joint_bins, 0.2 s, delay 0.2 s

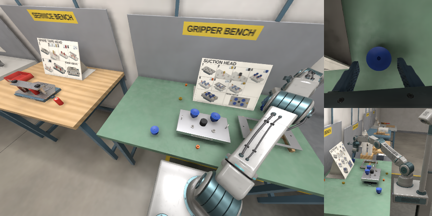R joints 31 56 -12 43 16 75 -41, 653 -399 72, 15 0 -99, 0 -100 0, 66. Torso joints 400. Base. Head 14 49. Camera -1 169 589, 64 16 -75, 25 -97 0

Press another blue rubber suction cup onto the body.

128 129 128 126 128 129 128 153 128 128 128 128 128 128
